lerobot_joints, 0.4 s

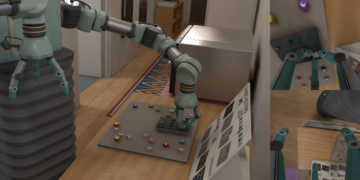R joints 109 39 -89 130 -106 111 146, 353 -144 320, 0 0 -100, 0 100 0, 142, tips 0 -82 147, 71 41 147, -71 41 147. L joints 64 55 -79 80 -131 92 38, 515 408 43, 0 0 -100, 77 64 0, 16, tips 0 16 146, 14 -7 146, -14 -8 146. Torso joints 502. Base. Camera 1136 -648 690, -59 71 -38, 76 65 4
{"right_j1.pos": 108.6, "right_j2.pos": 39.0, "right_j3.pos": -88.6, "right_j4.pos": 130.2, "right_j5.pos": -106.4, "right_j6.pos": 110.5, "right_j7.pos": 145.7, "right_grip.pos": 100, "right_thumb_x.pos": 0.0, "right_thumb_y.pos": -81.8, "right_thumb_z.pos": 146.7, "right_index_x.pos": 70.7, "right_index_y.pos": 40.7, "right_index_z.pos": 146.7, "right_middle_x.pos": -70.8, "right_middle_y.pos": 40.7, "right_middle_z.pos": 146.7, "left_j1.pos": 63.8, "left_j2.pos": 54.6, "left_j3.pos": -78.6, "left_j4.pos": 80.1, "left_j5.pos": -130.7, "left_j6.pos": 92.1, "left_j7.pos": 37.8, "left_grip.pos": 11, "left_thumb_x.pos": 0.0, "left_thumb_y.pos": 15.9, "left_thumb_z.pos": 146.0, "left_index_x.pos": 13.8, "left_index_y.pos": -7.4, "left_index_z.pos": 145.9, "left_middle_x.pos": -13.9, "left_middle_y.pos": -8.3, "left_middle_z.pos": 146.0, "t1.pos": 502.2, "forward.pos": 0.0, "left.pos": 0.0, "turn_left.pos": 0.0}

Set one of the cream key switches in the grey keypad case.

{"right_j1.pos": 108.6, "right_j2.pos": 39.0, "right_j3.pos": -88.5, "right_j4.pos": 130.2, "right_j5.pos": -106.4, "right_j6.pos": 110.5, "right_j7.pos": 145.7, "right_grip.pos": 100, "right_thumb_x.pos": 0.0, "right_thumb_y.pos": -81.8, "right_thumb_z.pos": 146.7, "right_index_x.pos": 70.7, "right_index_y.pos": 40.7, "right_index_z.pos": 146.8, "right_middle_x.pos": -70.7, "right_middle_y.pos": 40.7, "right_middle_z.pos": 146.8, "left_j1.pos": 64.1, "left_j2.pos": 54.9, "left_j3.pos": -78.6, "left_j4.pos": 80.7, "left_j5.pos": -130.7, "left_j6.pos": 92.6, "left_j7.pos": 37.9, "left_grip.pos": 16, "left_thumb_x.pos": 0.0, "left_thumb_y.pos": 20.8, "left_thumb_z.pos": 146.8, "left_index_x.pos": 17.8, "left_index_y.pos": -10.0, "left_index_z.pos": 146.7, "left_middle_x.pos": -17.0, "left_middle_y.pos": -9.9, "left_middle_z.pos": 146.7, "t1.pos": 502.2, "forward.pos": 0.1, "left.pos": 0.2, "turn_left.pos": 0.0}
